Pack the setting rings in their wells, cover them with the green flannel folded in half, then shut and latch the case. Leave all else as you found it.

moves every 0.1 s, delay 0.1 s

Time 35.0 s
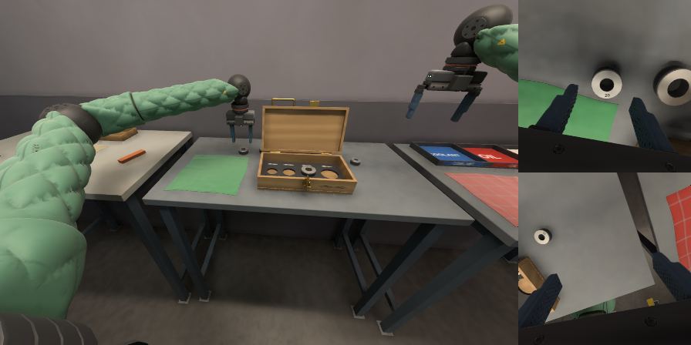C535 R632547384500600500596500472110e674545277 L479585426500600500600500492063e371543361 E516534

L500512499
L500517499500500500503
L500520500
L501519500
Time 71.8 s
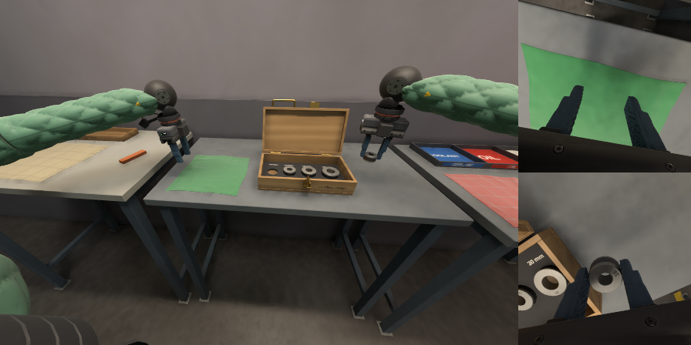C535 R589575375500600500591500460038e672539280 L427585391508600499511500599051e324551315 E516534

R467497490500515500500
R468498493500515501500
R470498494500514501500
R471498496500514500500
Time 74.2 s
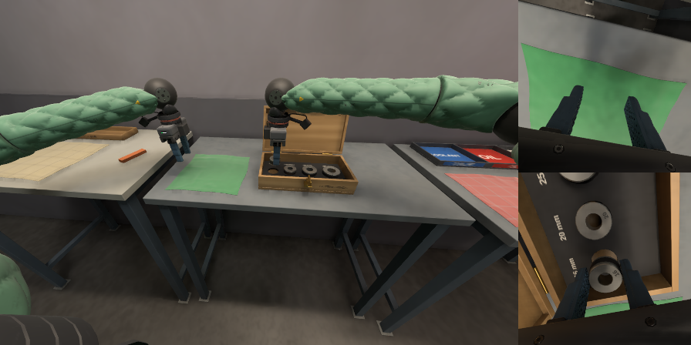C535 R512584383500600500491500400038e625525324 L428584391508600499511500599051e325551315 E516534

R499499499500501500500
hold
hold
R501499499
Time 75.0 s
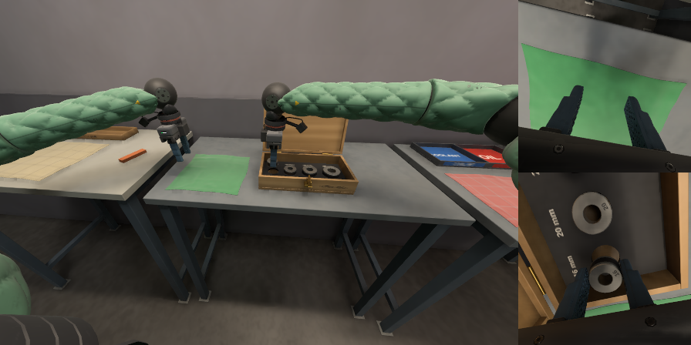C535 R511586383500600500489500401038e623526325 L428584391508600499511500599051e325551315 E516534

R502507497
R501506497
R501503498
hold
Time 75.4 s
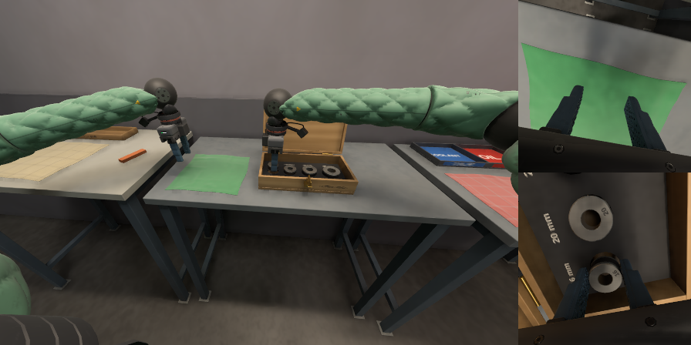C535 R512590383499600500489500401038e625528325 L428584391508600499511500599051e325551315 E516534

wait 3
R500499499
R500500499
R501500498
R501500498
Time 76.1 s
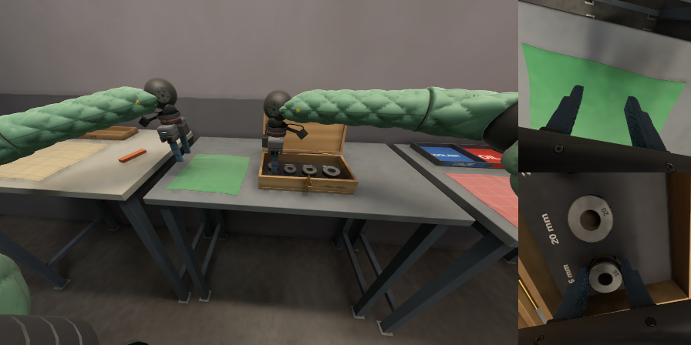C535 R512591383499600500490500401038e625529325 L428584391508600499511500599051e325551315 E516534

R501500499
R501501499
R501501499
hold
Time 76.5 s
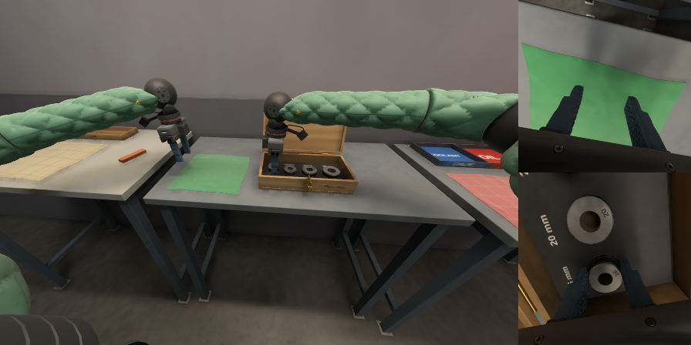C535 R512592383499600500490500401038e625529325 L428584391508600499511500599051e325551315 E516534

R500500499
R500501498
R501501498
R501500499
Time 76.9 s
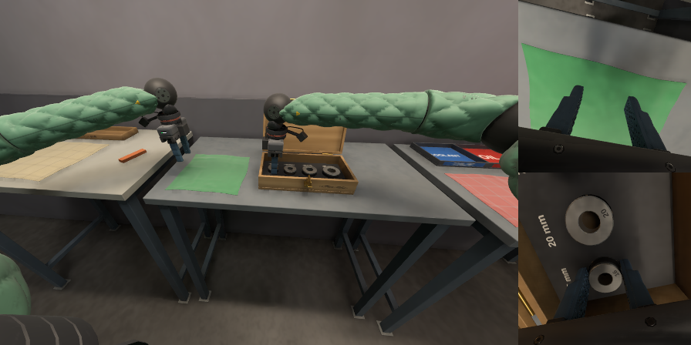C535 R512593383499600500490500401038e625530325 L428584391508600499511500599051e325551315 E516534

R500500499
R500501499
R501498499
hold
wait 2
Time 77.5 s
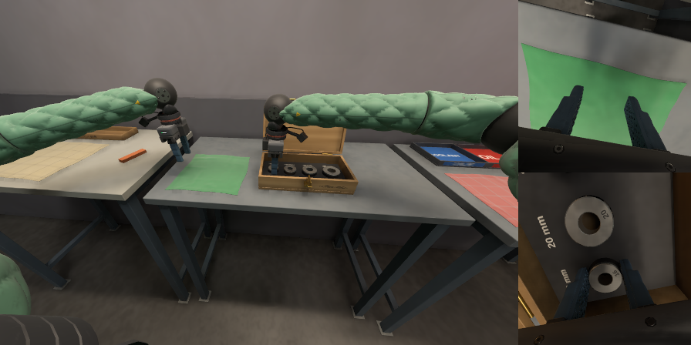C535 R512593383499600500490500401038e625530325 L428584391508600499511500599051e325551315 E516534

hold
hold
R500499499500500500514
R500499499501500500513
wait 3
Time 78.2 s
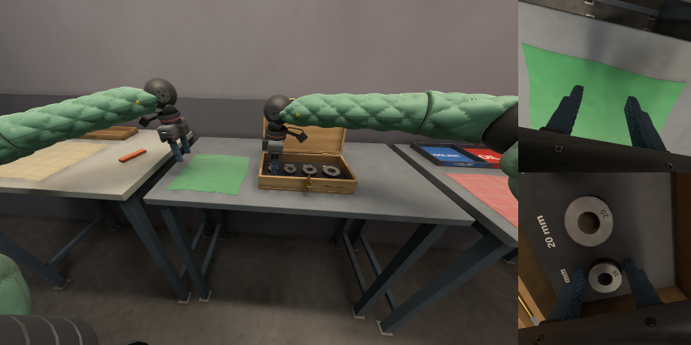C535 R512593383499600501490501401051e625530325 L428584391508600499511500599051e325551315 E516534

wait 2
R501494498
R501488498
R500479499
R500471499
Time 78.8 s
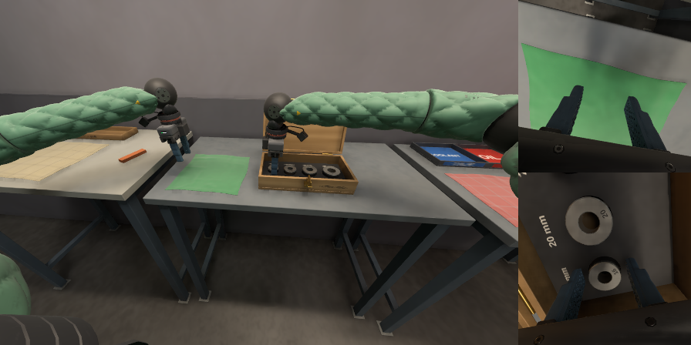C535 R512591382499600501490501401051e625529325 L428584391508600499511500599051e325551315 E516534

R498472499
R494479499
R484484501
R474488502
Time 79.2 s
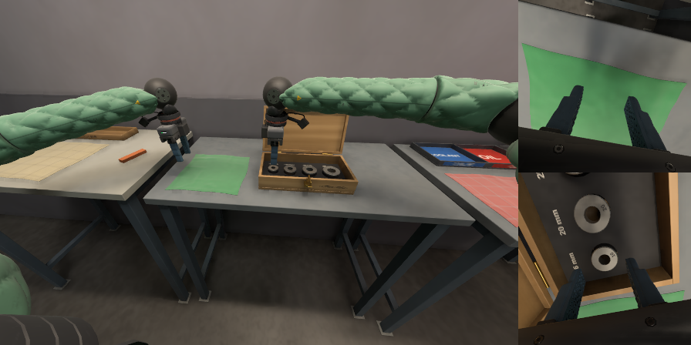C535 R511581383499600501490501401051e624525324 L428584391508600499511500599051e325551315 E516534

R467492503
R464494502e464497516
R466498501500500501500e468501515
R468503500500500503500e474508514
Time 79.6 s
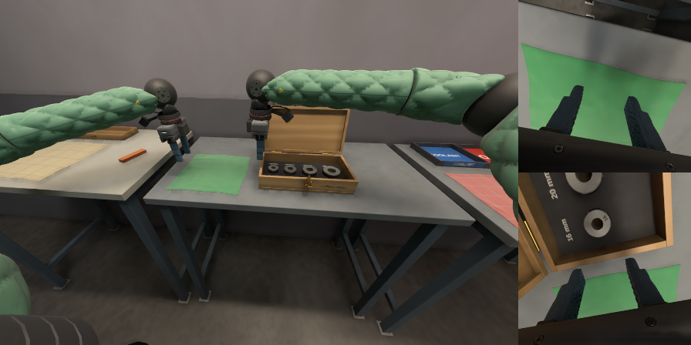C535 R498578384500600500489500401051e612522329 L428584391508600499511500599051e325551315 E516534

R471508501501500505500e479513513
R473513501501500505500
R478512500501499504500
R485508499501499503500
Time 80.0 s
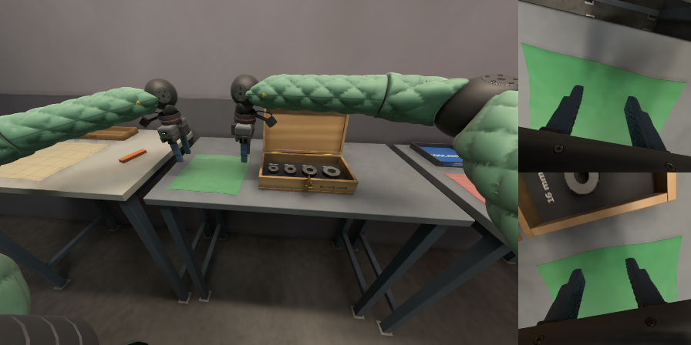C535 R484582385494600501490500401051e604525334 L428584391508600499511500599051e326551315 E516534

R493503498
R498500498
hold
hold
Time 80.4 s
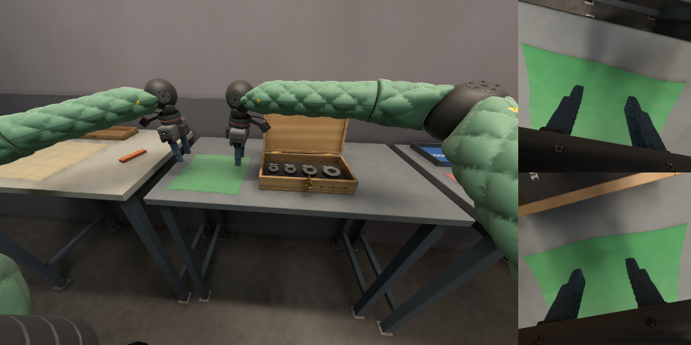C535 R480584385492600501490501400051e602527335 L428584391508600499511500599051e326551315 E516534

R501501499 L500501499
R501504499 L500504499
R502509499500501501500 L500508499
R502512499 L500512499
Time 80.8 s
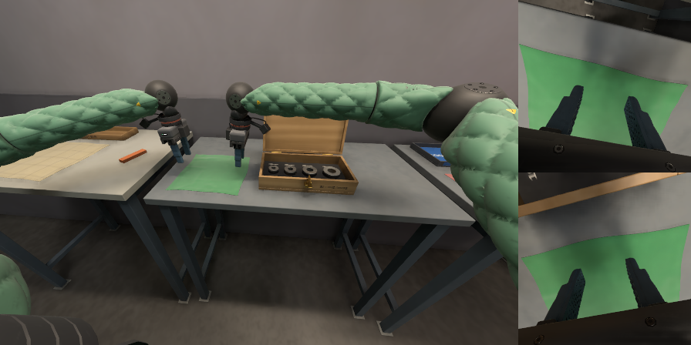C535 R480586385491600501490501400051e602528335 L428586391508600499511500599051e325551315 E516534

R502514499 L500515499
R502514499 L500514499
R503515498 L500514499
R503514498 L500514499
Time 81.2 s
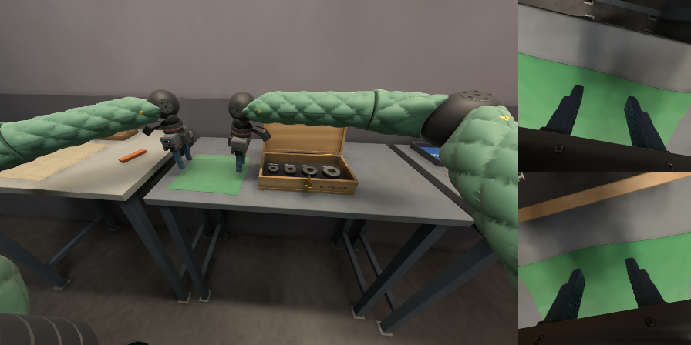C535 R481593385491600501490500401051e603532336 L428592391508600499511500599051e325553314 E516534

R502510499 L500509499500500499500
R501506499 L500505499
hold
hold
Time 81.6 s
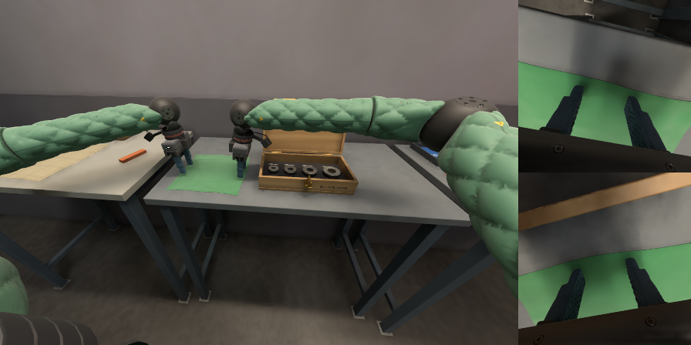C535 R481597385491600501490500401051e603534336 L428597391509600499511500599051e324554313 E516534

hold
R501499499 L501499499
R501500499
R501501499 L501500499
L501500499
